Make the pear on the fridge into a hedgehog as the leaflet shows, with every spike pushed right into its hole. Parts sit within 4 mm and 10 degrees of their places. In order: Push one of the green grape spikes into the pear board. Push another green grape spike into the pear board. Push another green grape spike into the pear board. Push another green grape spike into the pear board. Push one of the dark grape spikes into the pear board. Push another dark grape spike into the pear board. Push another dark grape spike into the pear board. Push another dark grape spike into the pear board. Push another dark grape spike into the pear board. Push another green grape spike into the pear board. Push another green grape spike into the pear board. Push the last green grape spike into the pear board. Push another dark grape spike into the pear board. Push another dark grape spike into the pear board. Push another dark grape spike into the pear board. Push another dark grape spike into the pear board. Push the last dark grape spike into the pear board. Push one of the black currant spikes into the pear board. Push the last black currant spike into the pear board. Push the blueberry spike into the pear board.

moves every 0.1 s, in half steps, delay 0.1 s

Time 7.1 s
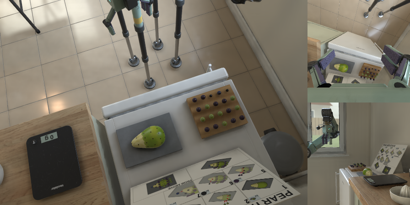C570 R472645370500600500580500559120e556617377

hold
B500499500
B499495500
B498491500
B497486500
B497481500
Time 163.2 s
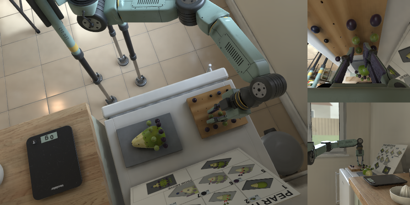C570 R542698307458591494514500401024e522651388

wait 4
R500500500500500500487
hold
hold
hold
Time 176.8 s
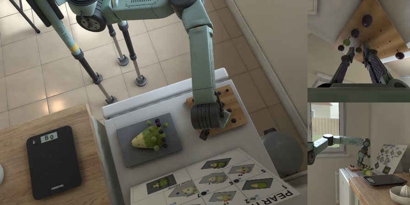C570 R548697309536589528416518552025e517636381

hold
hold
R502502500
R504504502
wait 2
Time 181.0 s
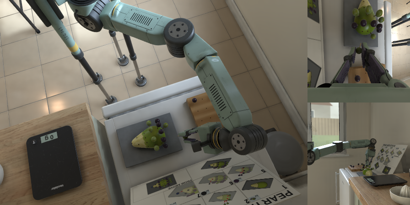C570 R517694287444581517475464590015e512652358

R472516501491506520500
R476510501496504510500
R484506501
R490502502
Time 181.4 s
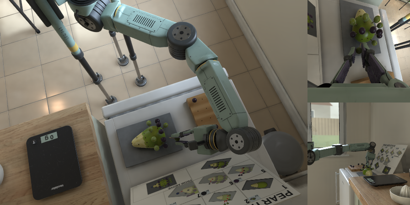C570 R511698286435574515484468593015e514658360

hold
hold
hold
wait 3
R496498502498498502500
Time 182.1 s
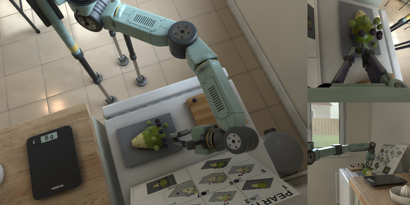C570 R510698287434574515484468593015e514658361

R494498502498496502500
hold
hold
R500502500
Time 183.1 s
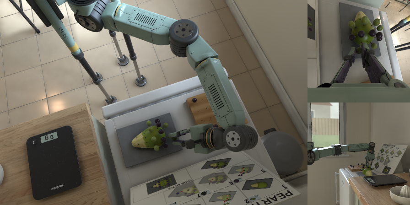C570 R509698287434574513483468593015e515658363

R496500502
hold
R496502502
R494502502
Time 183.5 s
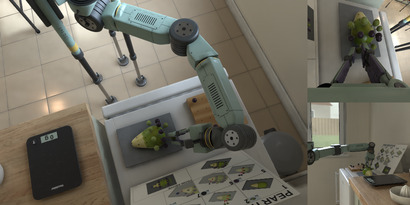C570 R508698287434574513483468593015e516658363

R494502502
R492502502
R492502502
R492502502
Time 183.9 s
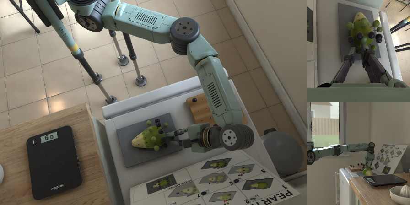C570 R506698287434574513483469593015e516659364

R492502502
R492504502
R492504502
R492504502
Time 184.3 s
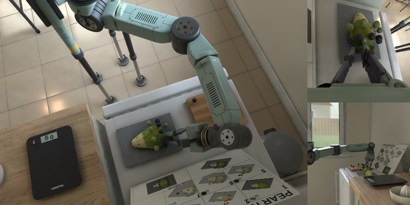C570 R505699288434574512483469593015e517659365

R490502502
R492502502
hold
R494502502
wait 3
R496502500
R498500500
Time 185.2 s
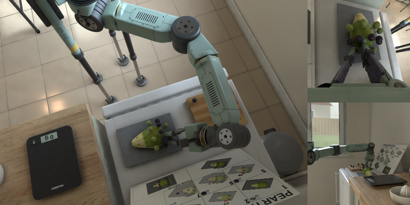C570 R505699288434574512482469593015e517659366

hold
R500500500
hold
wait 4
R500500500500500500514
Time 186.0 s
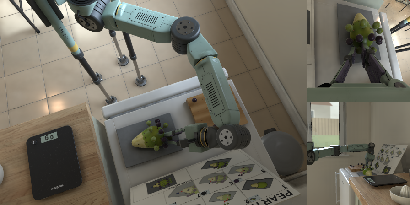C570 R505699288434574513483468593015e517659366

R500500500500500500509
hold
hold
hold
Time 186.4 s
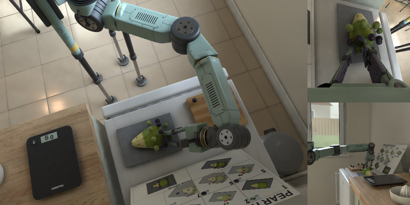C570 R505699288434574513483468593025e517659366

hold
R500498498
R502494498
R504492498
R508492498
R512490499
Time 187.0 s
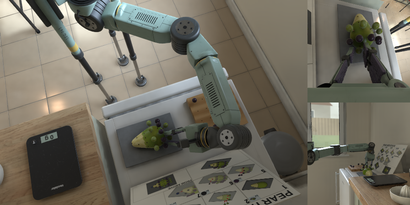C570 R505698287434574513483468593025e516659365

R512486499
R512486499
R510490498
R506496498
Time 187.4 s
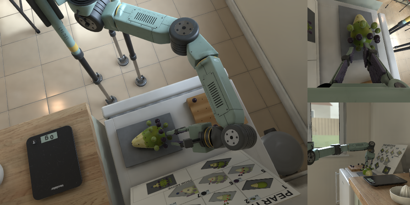C570 R508695287434574513483469593025e516657363

hold
hold
hold
R506496498500502498500
R512488499500502496500
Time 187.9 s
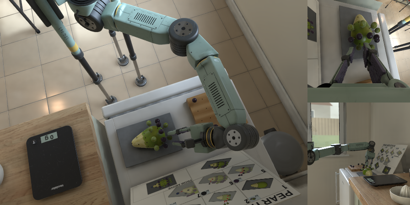C570 R508695287434574513483468593025e515657363

R524480501502500490500
R534476506503500482500
R550474508501502476500e486446491
R562474511501504472500
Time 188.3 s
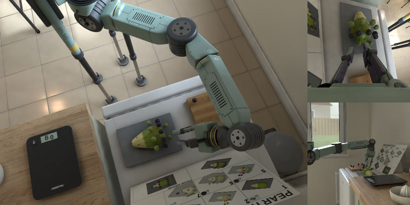C570 R513691287439578514481469593025e514653361

R567476517503504468500
R571482521504502466500
R573486523502502468500
R575490526502504468500
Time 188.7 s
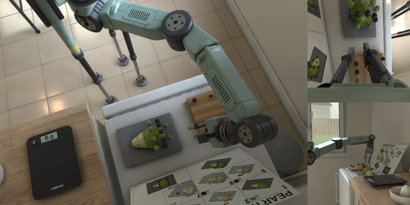C570 R528686291459590517477472593025e511643360

R575498526502504466500
R573506523502502466500
R565516521502502468500e505478526
R555524519502502468500
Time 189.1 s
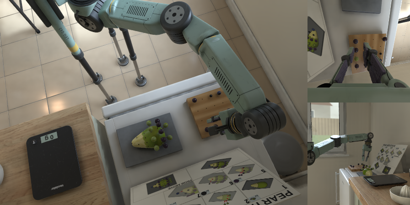C570 R544686296481596519472477593025e511639363

R539530514499502472500
R524534507499502478500e513506529
R510532502
R502530500
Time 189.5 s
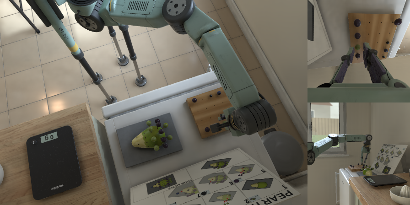C570 R553692299501598519470482594025e513637369

R500520500
R498514502
R498508502
hold
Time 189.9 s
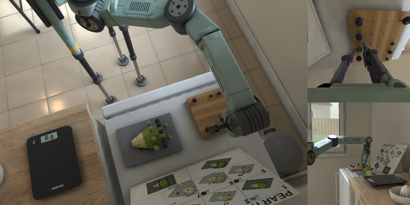C570 R553697299503598519470483594025e514639370

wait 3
R500502500
R500504500
R500504500
hold
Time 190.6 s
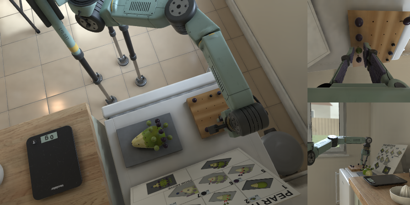C570 R553697299503598519470483594025e514639370

hold
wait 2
R500500500500500498487
hold
R500500502500500500500
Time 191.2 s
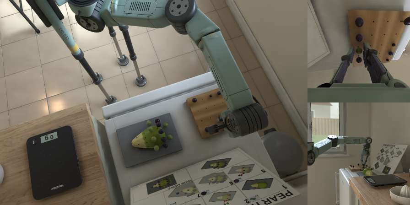C570 R553698299503598519469483594023e514639371

hold
hold
hold
hold
hold
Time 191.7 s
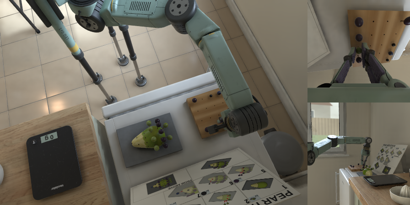C570 R553698300503598519469483594015e514639371

R500494500
R500484500
R500468500
R500458502500496502500
R498460500498486508500
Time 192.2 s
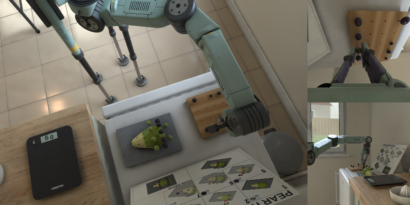C570 R553694300503598519470483594015e514638370

R492466498497478514500
R486474497497474518500
R480478497497472518500
R476482499499470518500
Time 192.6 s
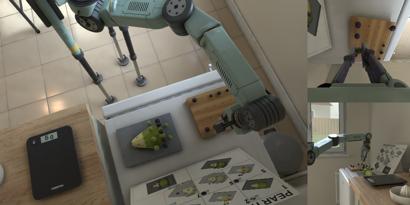C570 R551686300492598517458481589015e512637368

R474486501499472518500
R472492501501472520500
R470494499501472520500
R468496497503472520500
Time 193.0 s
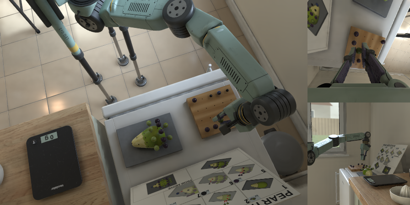C570 R546683300475596513443475578015e513638367

R468496498503474520500
R466500498505472520500
R468502498505472520500
R468504498507474522500
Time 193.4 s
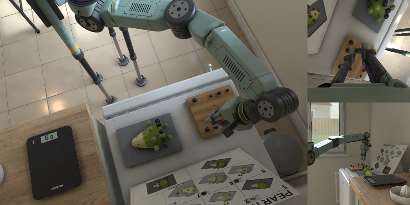C570 R539682299459591508432464564015e514641368

R468506498507476522500
R466510498507474522500
R468508498509474522500
R468508498509476522500
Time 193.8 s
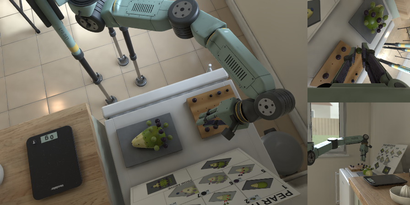C570 R531684298444583503428450548015e516645371

R470512499511478523500
R470512499511478523500e509516516
R466514496513478523500
R466514496513478523500
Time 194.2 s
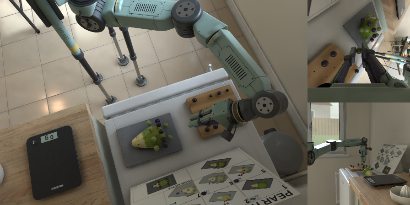C570 R525686298431572498431435531015e519649375

R468514498513480523500
R470514497513480525500
R472514495515480525500
R470516495517482525500
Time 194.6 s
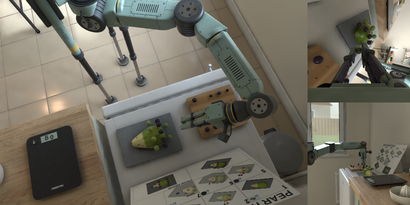C570 R517689297420560493440421513015e521654379

R470518497515484523500
R474518497513488519500
R478514495509490514500
R482510495
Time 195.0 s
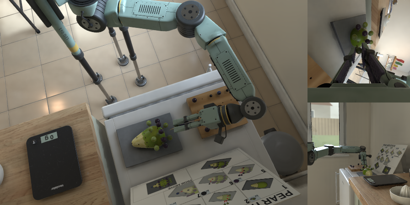C570 R511693296412547490453412497015e522660382

R486508497
R492504498500500500500
hold
hold
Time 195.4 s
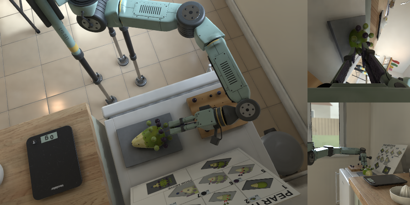C570 R508694295411544488456410495015e522662383

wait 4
R498502498
hold
R496502498
R496502500
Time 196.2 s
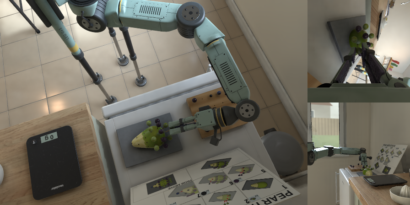C570 R508695295411544488456410494015e522662383

R496502500
R498502498
R498502498
R496502498
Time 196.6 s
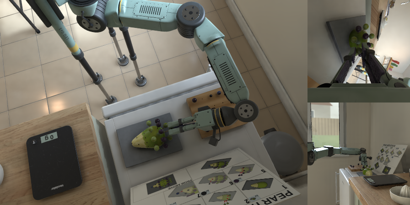C570 R507695295411544488456410495015e522662383

R494504500500500502500
R492506500500500504500
R494506500
R494506498500502502500
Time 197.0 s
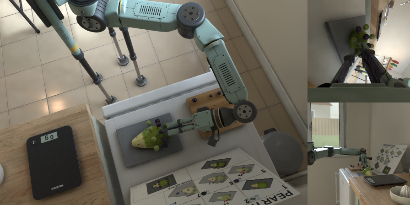C570 R506696295410543488458410495015e522663383

R494506500500502502500
R494506500
R492504498
R490506498500500500500
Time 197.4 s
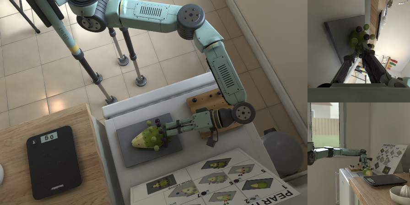C570 R505697294410541489459409495015e522664383

R488506497
R488506495
hold
R490504496
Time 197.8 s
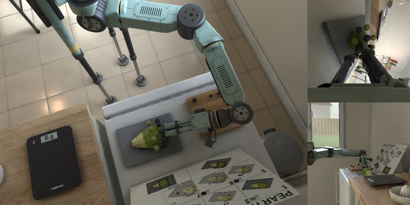C570 R504698294410541488459409495015e522665383

hold
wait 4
R494504496
R496502496
R496500498
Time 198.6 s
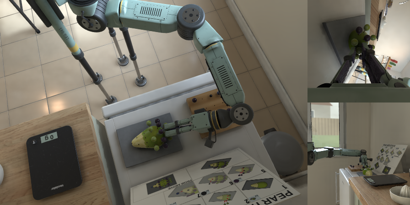C570 R504698294410541489459409495015e522665383

R498500498
hold
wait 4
R498500498500500500514
R498500498500500500505
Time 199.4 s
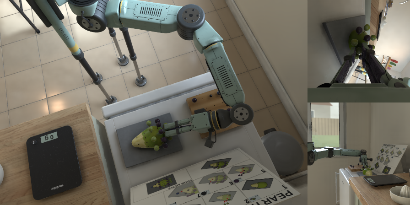C570 R504698294410541489459409495015e522665383

hold
hold
R502498500
R506498502
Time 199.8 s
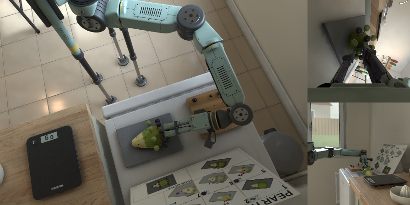C570 R504698294410541489459409495021e522665383

R508498502
R512496503
R514494503
R516492501
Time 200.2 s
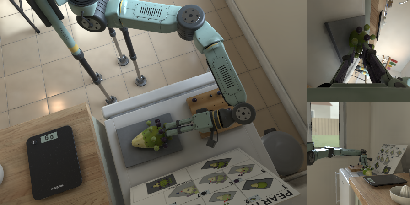C570 R506697294410541489459409495021e522665383

R514494501
R510496500
R508498498
hold
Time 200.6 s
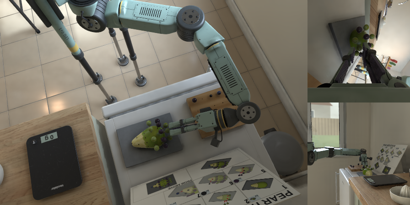C570 R509696294410541489459409495021e522664381

hold
hold
R504498502498502496504
R512494503498504492500
R520488503501510484500
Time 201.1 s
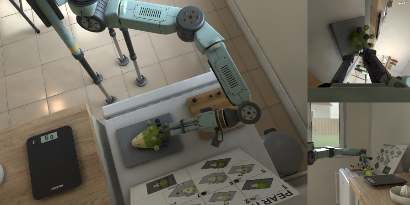C570 R509695294410542489458409496022e522664381

R528484503501516478500
R530486501499520474500
R534486502499522472500
R536486504501524470500e478456453
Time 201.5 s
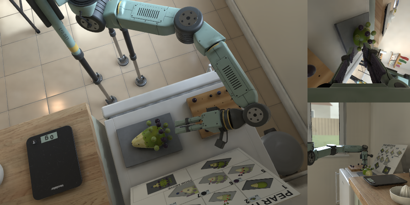C570 R515693295416555498445416501025e520658374

R538486506501524470500e474448453
R536490506501524472500e464438450
R538492504501524472500e455430442
R538488504503524472500e447434437
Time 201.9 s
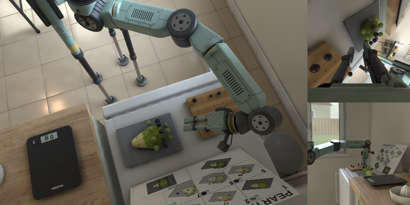C570 R523690296431571512430430511025e514647363

R538488506503524474500e447448439
R538488504503524474500e452464448
R538488504503524472500
R534494506505526474500
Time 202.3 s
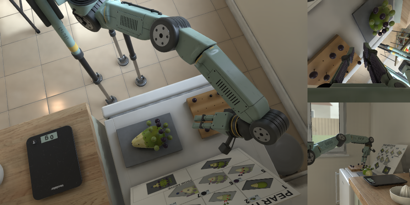C570 R531687297449582524421444524025e503636351

R536498506505526474500
R536498502507526474500e487502483
R536498502507526474500
R536502502507526476500
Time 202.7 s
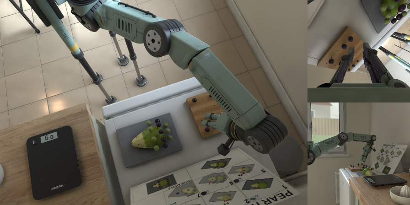C570 R539686298471589535417458538025e499635347

R536500504509526476500e494494498
R534502504509526476500
R536504504509526476500e500490506
R534504504511526476500
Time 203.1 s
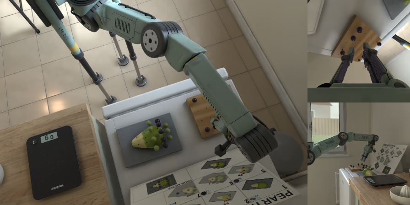C570 R546686299494590544420470551025e498633346

R532508503511524476500e504488510
R532508505511526476500
R528510505511524478500e507488516
R524512505513524479500e509496516
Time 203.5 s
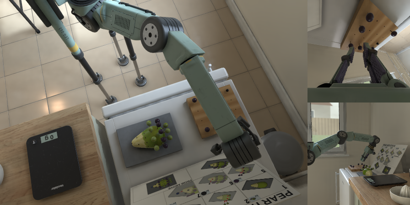C570 R554688300519584550426478564025e498630348

R522518503515524479500e511498515
R518522503515524479500e511500513
R510526500513522481500e511504513
R506530500509514486500e514516511
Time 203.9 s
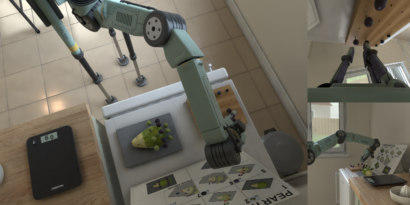C570 R558691301541574553436482574025e500630351

R500528498e516524507
R498524500
R498518502e510516506
hold
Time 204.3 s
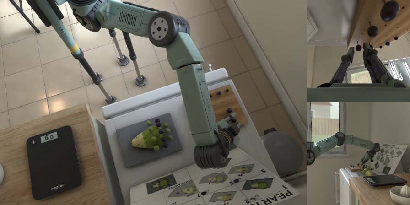C570 R559697301548569553439482578025e503634352

R500504500
R500500500
hold
hold
R502502500
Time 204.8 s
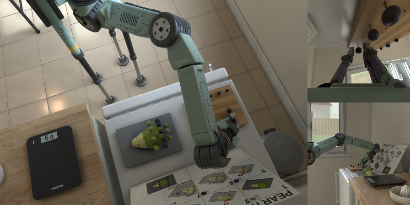C570 R559698301548569553439483578025e504635353

R506502500
hold
hold
hold
